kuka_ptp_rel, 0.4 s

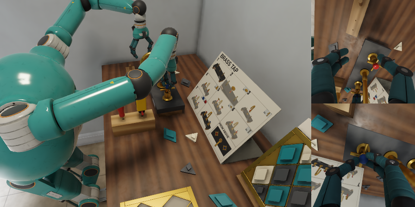R joints 117 16 -68 52 90 -97 -49, 554 88 146, 0 0 -100, -34 94 0, 13, tips 0 -17 145, 12 14 147, -12 14 147. L joints 137 91 -110 102 -69 85 52, 478 358 190, 0 0 -100, 94 33 0, 69, tips 0 43 146, 12 -42 147, -12 -42 147. Torso joints 422. Base. Camera 342 -656 692, 15 74 -65, 98 -21 -2

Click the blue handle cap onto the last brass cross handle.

R: PTP_REL {A1 -0.48, A2 -0.11, A3 -0.14, A4 0.11, A5 -0.30, A6 0.39, A7 0.03}
R: GRIP(0.0)
L: PTP_REL {A1 -0.03, A2 -0.05, A3 0.00, A4 -0.10, A5 0.02, A6 -0.01, A7 -0.05}
L: GRIP(68.9)
